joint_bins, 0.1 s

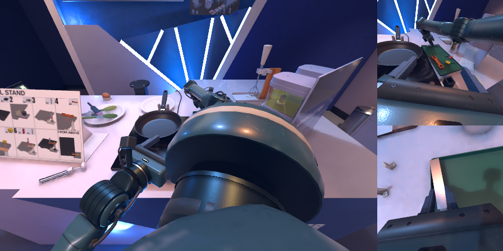R joints 30 70 -17 35 -147 88 105, 223 -818 32, -45 -36 -81, -54 84 -7, 23. L joints 46 -11 -78 101 -133 34 0, 219 -331 189, -13 -97 -19, -99 13 0, 110. Torso joints 336. Base. Head -68 38. Camera 62 -80 496, 30 -73 -62, -93 -37 0

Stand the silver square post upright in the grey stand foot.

120 133 127 138 137 132 132 0 128 128 128 128 128 128 128 255 128 128 128 128 128 128
